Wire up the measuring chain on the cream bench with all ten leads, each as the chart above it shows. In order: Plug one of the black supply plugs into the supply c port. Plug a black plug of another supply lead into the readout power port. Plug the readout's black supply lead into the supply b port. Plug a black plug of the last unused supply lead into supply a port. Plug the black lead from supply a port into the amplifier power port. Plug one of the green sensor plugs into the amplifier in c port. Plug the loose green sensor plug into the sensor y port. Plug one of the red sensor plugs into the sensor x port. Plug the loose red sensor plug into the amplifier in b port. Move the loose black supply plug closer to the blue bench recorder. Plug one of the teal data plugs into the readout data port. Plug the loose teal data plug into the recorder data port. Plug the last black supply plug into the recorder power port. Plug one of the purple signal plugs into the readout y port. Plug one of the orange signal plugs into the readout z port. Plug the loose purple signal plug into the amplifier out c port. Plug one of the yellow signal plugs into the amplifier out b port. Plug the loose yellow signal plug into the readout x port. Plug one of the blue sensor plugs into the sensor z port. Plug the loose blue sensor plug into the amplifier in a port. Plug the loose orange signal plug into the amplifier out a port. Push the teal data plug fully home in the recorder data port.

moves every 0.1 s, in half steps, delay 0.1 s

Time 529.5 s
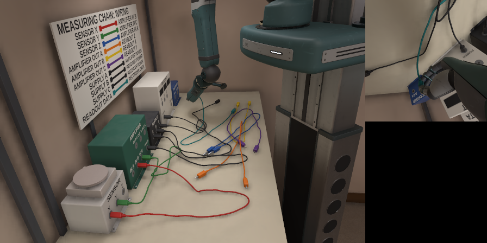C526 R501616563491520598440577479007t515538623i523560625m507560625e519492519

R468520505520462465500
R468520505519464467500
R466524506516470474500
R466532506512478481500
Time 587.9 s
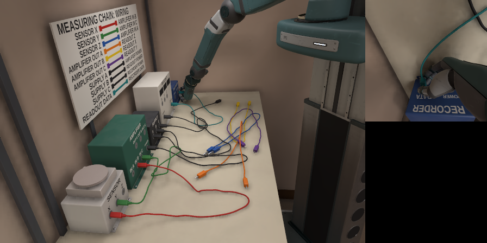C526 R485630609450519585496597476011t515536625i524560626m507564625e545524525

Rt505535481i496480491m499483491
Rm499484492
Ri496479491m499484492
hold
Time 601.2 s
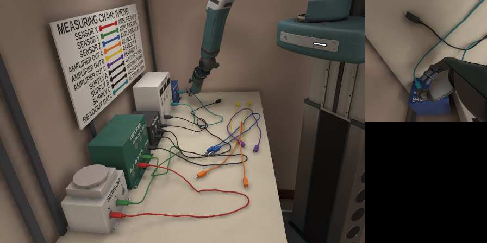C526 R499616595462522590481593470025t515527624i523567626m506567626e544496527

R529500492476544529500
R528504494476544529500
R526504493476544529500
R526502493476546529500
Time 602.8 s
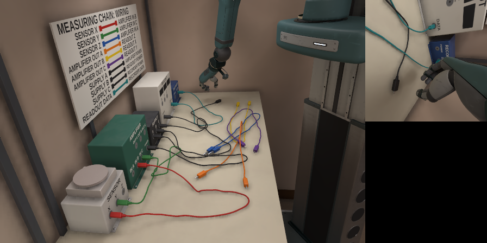C526 R526619589530580552405520524025t515527624i523567626m506567626e553487531

R530510499482548530500
R531510497483548528500
R530512499483546528500
R526520499486540525500
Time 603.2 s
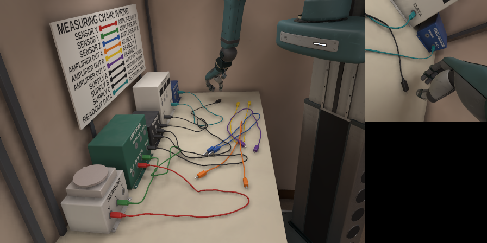C526 R533622587525593527419504559025t515527624i523567626m506567626e558487534

R524528498490532520500
R515532499493520512500
R508530501498510506500
R504518500499504502500
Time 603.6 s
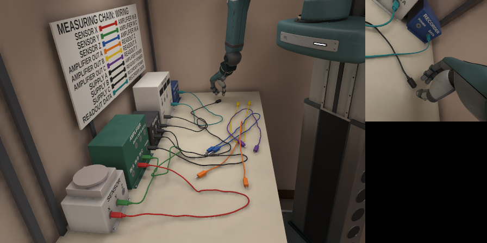C526 R536629587519597518430500572025t515527624i523567626m506567626e560493536

hold
hold
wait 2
R489508500
R480516501500498500500
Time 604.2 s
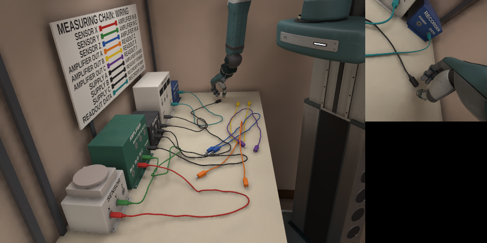C526 R536630587518597518431500572025t515527624i523567626m506567626e560494536

R480522501500498500500
R483526500500498500500
R489528500
R496524499
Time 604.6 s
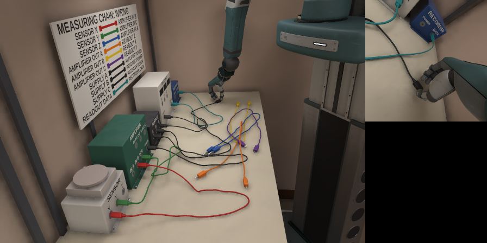C526 R532635587518597517430500571025t515527624i523567626m506567626e558500536

R500512500
hold
R501504498500500500500t500505500i501495500m500494500
hold
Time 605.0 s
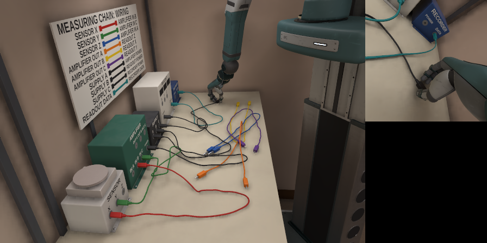C526 R532637587517597518430499571022t515528624i523565625m506566626e558501536

Rt500505500i500495500m500494500
Rt500504500i500495500m500494500
Rt500504500i500495500
Rt500506498i500496499m500497498
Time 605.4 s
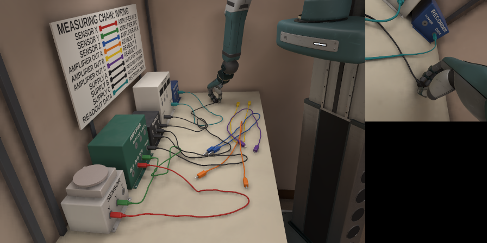C526 R532637587517597518430499571012t515533625i524560626m506559626e558501536

Rt502520492i498491496m500491495
Rt503530486i497485494m499486492
hold
Rt504531485i497483493m499484491
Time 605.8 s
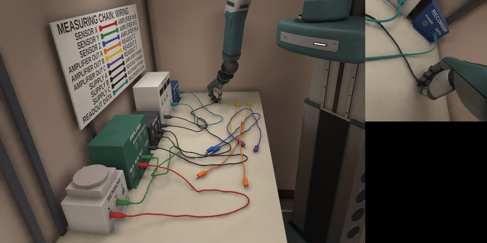C526 R532637587517597518430499571008t515536623i523560625m506558625e558501536

Rm499484491
Rt504530486i498484493m498484492
Rt503528487i498485494m497486493
R500500500500500500500t503527487i498486494
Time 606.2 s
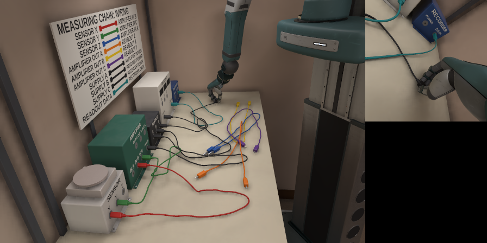C526 R532637587517597518430499571008t516536624i523559625m507558625e558501536

hold
hold
hold
Rt502523490i499488495m499488494
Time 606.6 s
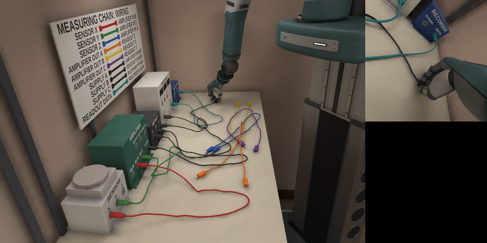C526 R532637587517597518430499571008t516536623i523560625m507558625e558501536

Rt501510497i500495499m499495498
Rt500499500i500501500m500501500
Rt500498500i499503500m500503500
Rt500496500i499505500m500504500
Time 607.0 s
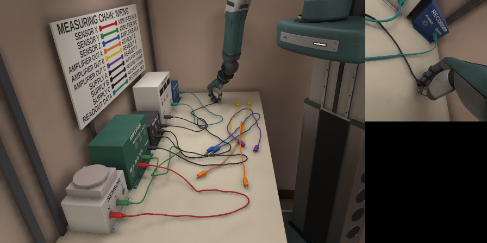C526 R532637587517597518430499571012t516534624i523561625m507560625e558501536

hold
hold
hold
hold
R498502499507494498500
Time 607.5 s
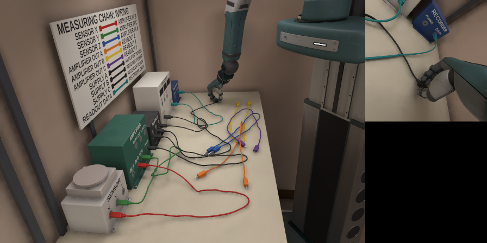C526 R532637587517597518430499571018t516531624i522565625m507563625e558501536

R499502497515486495500
R500502496510490495500t500499500i501500500m500501500
Ri501499500
R500504500m500501500
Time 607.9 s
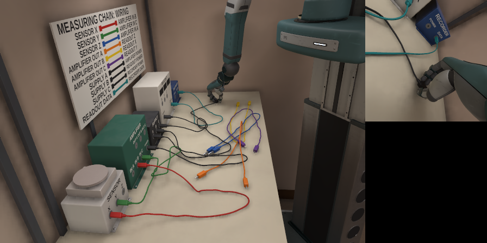C526 R532637587518595526425496566019t516530624i523564625m507564625e557502536

R500504500500500500500t500502501i501498501m500496500
Rt500503501i501497501m500495500
Rt500504500i501496500m500495500
Rt499505500i501494500m500496500
Rt500511497i499494498m499495498
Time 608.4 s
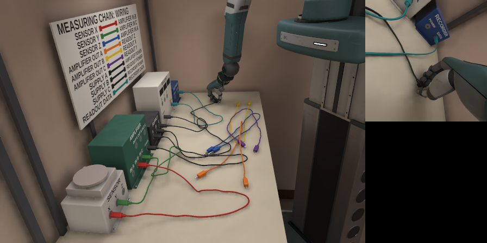C526 R531637587518595526425496566013t516533625i524561626m507559625e557502536

Rt502525490i498488495m499489494
Rt504532485i497485493m499485492
Rt504528487m499486493
Rt504529487m498485493
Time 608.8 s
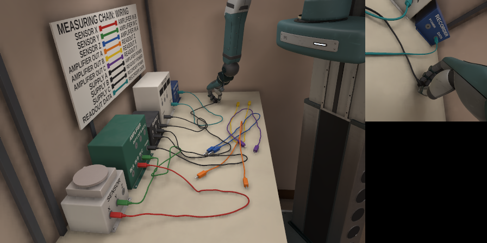C526 R531637587518595526425496566008t515536624i523559625m508558625e557503536

Rt503528487i498485495
Rt503527488i498486495m498486493
R503502499t503525489i499487495m498487493
R503488499501498498500t503523490i499488496m498488494
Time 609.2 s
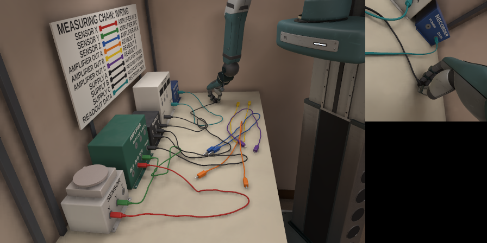C526 R531637587518595526425496566008t516536624i523560625m507558625e557502536

R500470500501496496500t502522491
R493456502501490492500t502517494i498491497m500491496
R489450500501484487500t501515495i498492498m501492497
R481456499503474480500
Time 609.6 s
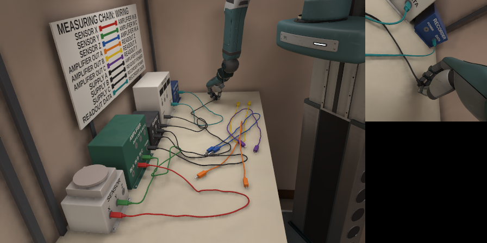C526 R531630587520594528421499562009t515535624i524560625m506558625e556494535

R473464498504462472500t501514495i499493497
R468472499506456468500i499493497m499493496
R468474499506454468500t501513496i499494498m499493497
R467474498506452468500t502516495i499493498
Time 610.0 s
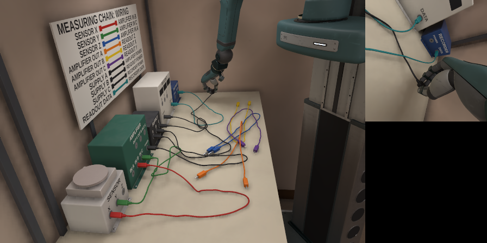C526 R525622587530587539408515537009t515535624i523559625m507558625e553488532

R467476498506452468500t502518494i499492497m499491496
R468476499508450469500
R468476499507450471500i499491497
R468482499505450470500
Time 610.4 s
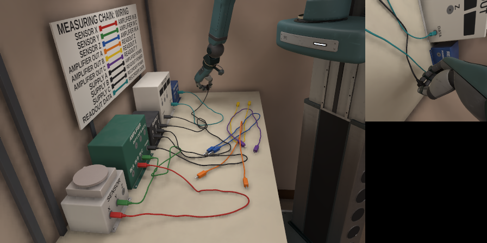C526 R518616588532577556407536503009t515535624i524559625m506558625e549484528

R470488499506450472500
R470496499506450472500t502520493i498490497m499490495
R471504498505450474500t502522491i498489496m499489494
R471510498505448474500
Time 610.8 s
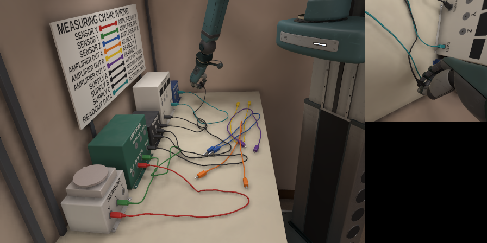C526 R511614588523568570422556471009t515535624i524559625m506558625e546485526

R470512499505448474500m500489495
R472512500505448476500
R472512500505448476500t503523491i498489496
R470512501502448477500
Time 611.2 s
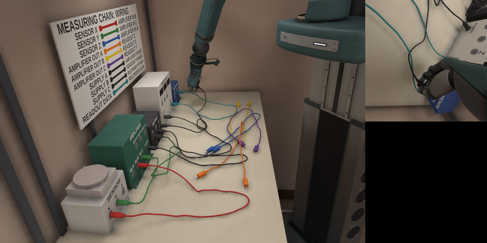C526 R505617588506562578451570448008t515535624i524559625m506558625e543490525

R470512501502450477500
R471518504502456484500t502521492
R468526505502466488500
R466532504502478494500
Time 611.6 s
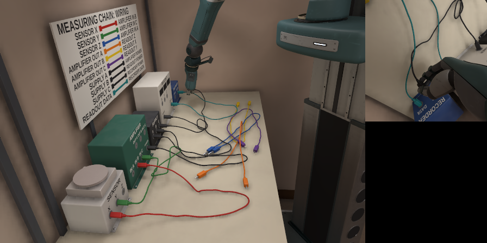C526 R497620589487561578482576438008t515535624i524559625m506558625e541498524

R464536504501486496500t502518494i498491497m499491496
R468534505t502514496i498493498m499493497
R475528503500498500500
R487516501m500493497
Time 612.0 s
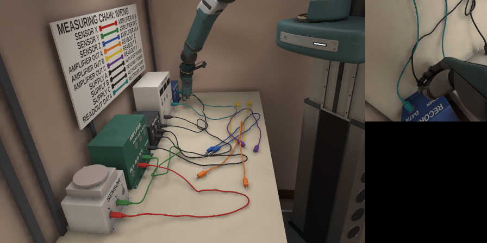C526 R490628590481561577490577437009t516535624i523559626m506558625e539509523

Rt501513495i499493497
R498500499m500494497
Rt501512496i499494498
Rt501516495i499493498m499493497
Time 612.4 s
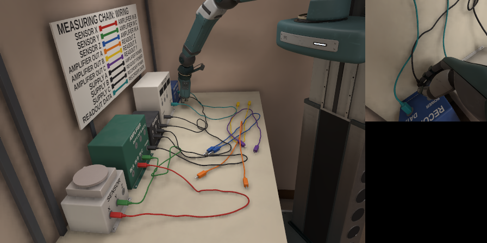C526 R489629590481561577490577437009t516534624i523559625m507558625e539511523

R498498499t502520493i499491497m499491496
R491498501
R487500501501500503500i499490497m500490496
R485502501
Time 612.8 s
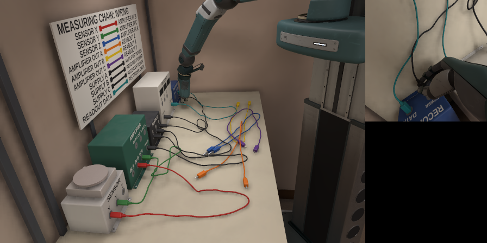C526 R487629590481561577490577437009t516535624i524559625m506558625e538511522

R487500501t501518494m499491496
R487500501t501517494i498491497m499491496
R489500502t501516494i498492497m499492496
R491500501t501515495i498493497
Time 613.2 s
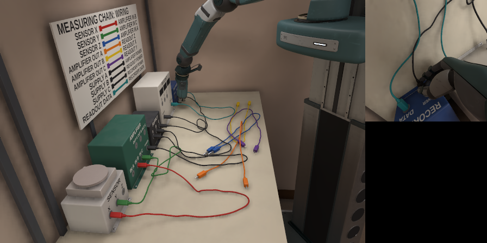C526 R485629591480561577489577437009t516535624i524559626m506558625e538513522

R493498502t501514495
R493498502t501517494i499491497
R492498503t501521492i498489496m499490495
Rt501525490i498487495m499488494
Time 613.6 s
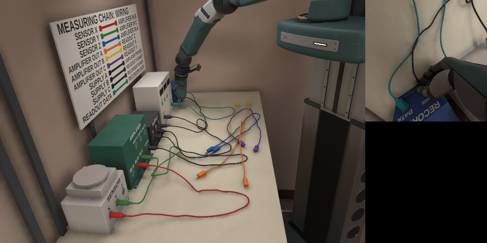C526 R484629591481561577489577437009t517535624i524560625m506558625e538515521

hold
hold
R504498501t500524490
R513498499500502500500
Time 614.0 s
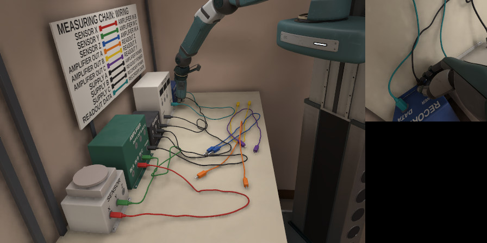C526 R484629591481561577489577437008t517535624i524560625m506558625e538514521

R521500495t500523491
R524500494t500516494i498491497m500492496
R514500497
R505502498t500515495i499492498m500492497
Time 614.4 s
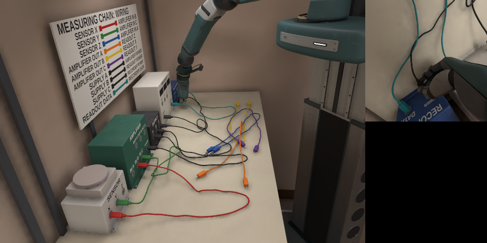C526 R488629590481561577489577437009t516535624i524559625m506558625e538511522

hold
hold
R494498504495502496500
R489498507488504491500t500514495i498493497m499493496
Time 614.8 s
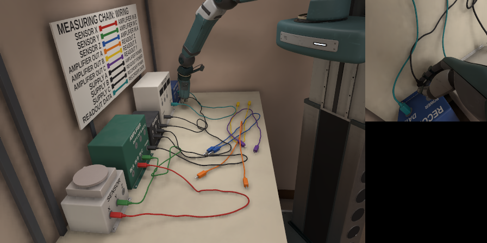C526 R488629590482561577489576436009t516534624i524559626m507558625e538512522

R487500506487504489500t500513496i498494498m499493497
R487498506488504491500m499494497
R488498504491502495500t500514495m500493497
R489498502t500515495
